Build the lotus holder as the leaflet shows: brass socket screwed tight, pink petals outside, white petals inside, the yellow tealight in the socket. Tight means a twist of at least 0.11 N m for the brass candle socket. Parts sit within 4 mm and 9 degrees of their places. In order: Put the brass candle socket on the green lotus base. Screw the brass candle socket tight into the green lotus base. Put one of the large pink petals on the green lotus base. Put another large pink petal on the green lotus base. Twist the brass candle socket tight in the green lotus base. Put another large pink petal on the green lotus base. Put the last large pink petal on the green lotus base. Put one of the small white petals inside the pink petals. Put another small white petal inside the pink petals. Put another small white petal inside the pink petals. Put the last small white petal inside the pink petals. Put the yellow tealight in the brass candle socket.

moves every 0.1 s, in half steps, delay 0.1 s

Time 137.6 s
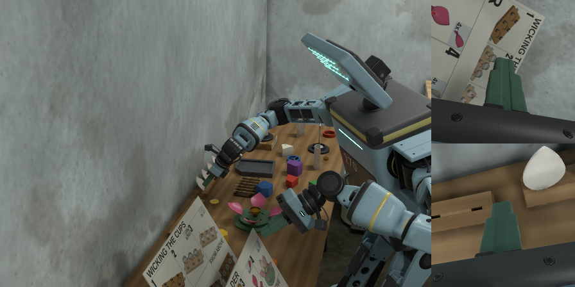C524 R481755719445582517531500595000e563691764 L524692533418557491443418493000e631676496

R500518502
R501534504
R501546506500502500500
R494552507e492514488
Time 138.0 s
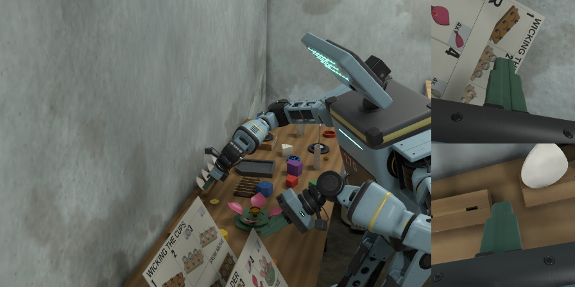C524 R481762720446582518532500595000e563694763 L524692533418557491443418493000e631676496

R486550507
R481540504
R484530499
R486514489
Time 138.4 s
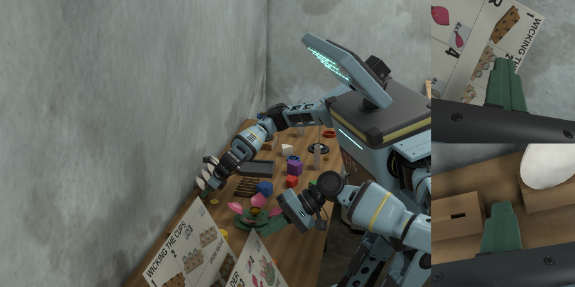C524 R477771720446582518532500595000e561697759 L523692533418557491443418493000e631676496

R490504479
R491500474
R490500471
R489500459
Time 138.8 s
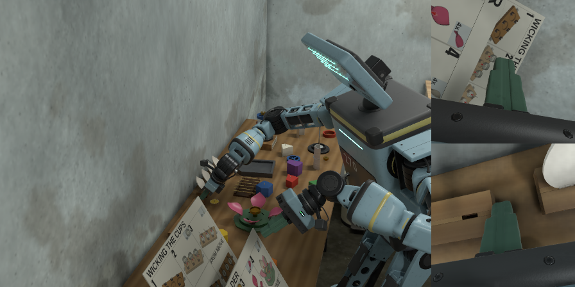C524 R475772715446582518532500595000e558699755 L524692533418557491443418493000e631676496

R485500446
R483500439
R482500435
R480502434
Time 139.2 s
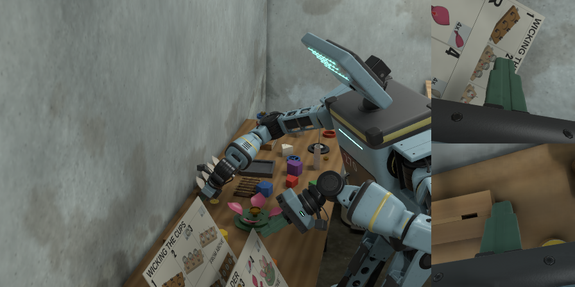C524 R472772703446582518532500595000e553703747 L524692533418557491443418493000e631676496

R480502432e469508446
R482500435
R482500435
R482500435
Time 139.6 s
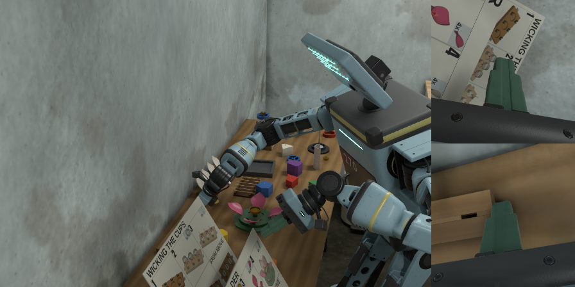C524 R467772689446582518532500595000e546705735 L523692533419557491443418493000e631676496

R482500435
R482500435
R482500435
R483500439
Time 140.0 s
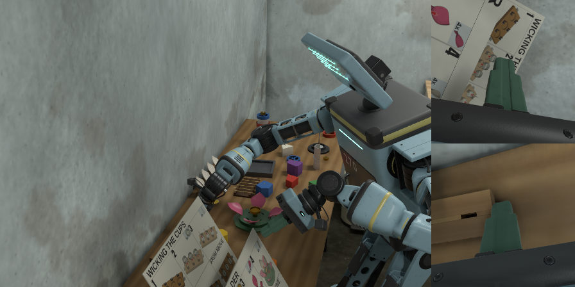C524 R463772675446582518532500595000e542706722 L524692533418557491443418493000e631676496

R485500448500498500500
R490500463
R495500478
R496500489
